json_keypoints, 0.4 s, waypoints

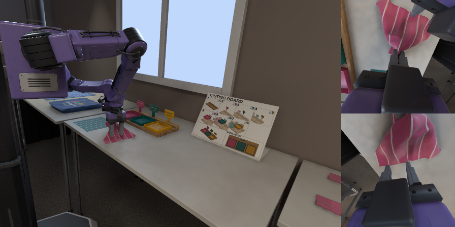R 354 -4 47, 0 0 -100, 99 11 0, 42. L 368 112 71, 6 -19 -98, -96 -29 0, 7. Base. Camera 87 -960 473, 51 81 -29, 85 -51 8
{"right": {"points": [353.9, -3.9, 167.4, 323.2, -7.3, 47.3, 384.9, -0.5, 47.4]}, "left": {"points": [360.6, 135.6, 188.2, 354.8, 108.4, 70.7, 381.0, 116.4, 70.7]}, "base": [0.0, 0.0, 0.000]}

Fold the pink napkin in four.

{"right": {"points": [381.4, 10.7, 156.9, 348.3, 5.6, 36.9, 414.5, 15.7, 36.9]}, "left": {"points": [360.6, 135.8, 188.4, 354.9, 108.7, 70.9, 381.0, 116.6, 71.0]}}
